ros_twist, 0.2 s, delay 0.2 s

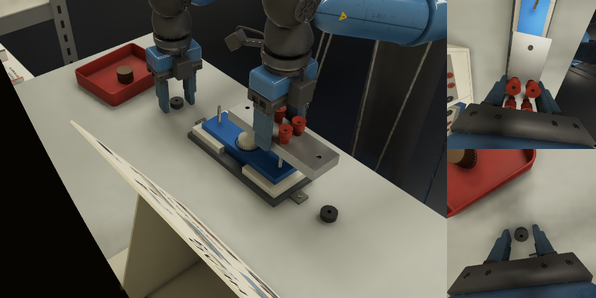R 442 -192 16, 0 0 -100, -98 22 0, 46. L 448 77 107, -1 0 -100, -100 4 1, 56. Base. Camera 920 455 608, -51 -54 -67, -73 68 1

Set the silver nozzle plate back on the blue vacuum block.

right_twist: {linear: {x: 0.000, y: 0.000, z: 0.000}, angular: {x: 0.00, y: 0.00, z: 0.00}}
right_gripper: {position: 0.046}
left_twist: {linear: {x: -0.002, y: -0.092, z: -0.005}, angular: {x: 0.00, y: 0.00, z: 0.00}}
left_gripper: {position: 0.046}
cmd_vel: {linear: {x: 0.000, y: 0.000}, angular: {z: 0.00}}
